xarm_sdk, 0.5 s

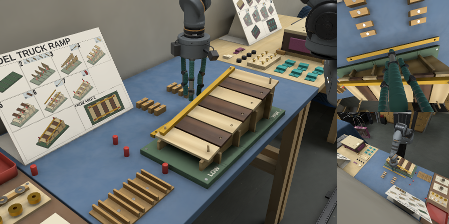R 540 -19 62, -1 0 -100, 17 -98 0, 35. Base. Camera 282 962 572, 28 -82 -50, -94 -33 0
arm.set_servo_cartesian([539.6, -19.0, 61.7, -179.8, 0.3, 10.0])
arm.set_gripper_position(236)
base.move(0.0, 0.0, 0.0)

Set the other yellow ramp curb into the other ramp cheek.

arm.set_servo_cartesian([539.9, -20.0, 55.7, -180.0, 0.0, 10.0])
base.move(0.0, -0.1, 0.0)
